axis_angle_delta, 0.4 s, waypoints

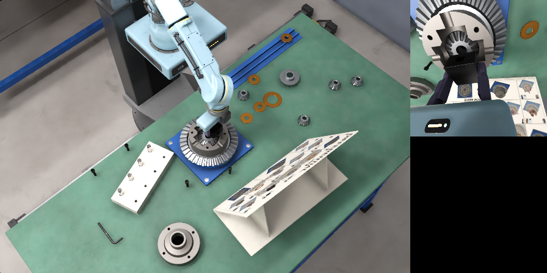R 571 -190 130, 0 0 -100, -7 100 0, 45. Base. Camera 1175 -712 1453, -39 30 -87, 66 75 -4

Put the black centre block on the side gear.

position: -0.8 -1.2 -1.8; rotation: -0.09 -0.05 -0.99 3.4; gripper: 3.5
base: 0.0 0.0 0.0
